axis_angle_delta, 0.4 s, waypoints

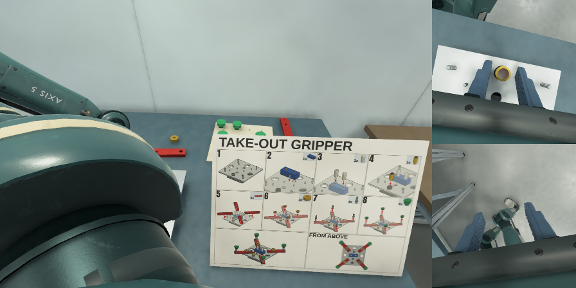R 310 -421 167, 0 0 -100, -68 -73 0, 60. L 71 386 105, -35 -37 -86, -72 70 -1, 36. Base. Head 50 40. Camera 84 65 524, 49 59 -64, 76 -64 0

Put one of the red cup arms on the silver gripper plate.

right position: -0.1 0.0 0.0
left position: 3.5 1.0 5.0; rotation: 0.96 0.28 -0.04 0.4; gripper: 5.8
base: 0.0 0.0 0.0
